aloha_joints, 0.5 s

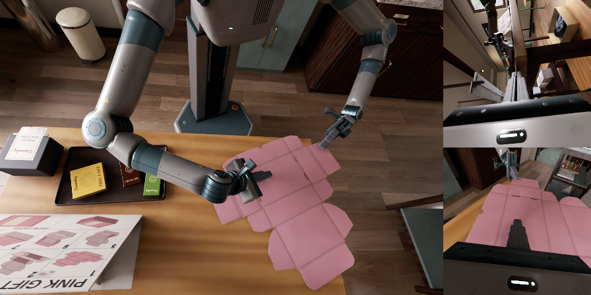R joints 45 44 -57 98 -77 57 -59, 576 -89 821, 0 82 -58, 100 0 0, 0. L joints 42 58 -85 91 16 44 126, 556 188 803, 34 -94 0, 0 0 -100, 2. Torso joints 680. Base. Camera 683 -393 1482, -36 26 -90, 40 91 11
[0.729, 1.011, -1.478, 1.585, 0.277, 0.765, 2.196, 0.02, 0.779, 0.766, -0.997, 1.717, -1.339, 0.990, -1.025, 0.00, 0.680, 0.000, 0.000, 0.000]

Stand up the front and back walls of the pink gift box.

[0.712, 1.046, -1.477, 1.597, 0.278, 0.792, 2.188, 0.02, 0.779, 0.766, -0.997, 1.717, -1.339, 0.990, -1.025, 0.00, 0.680, 0.000, 0.000, 0.001]
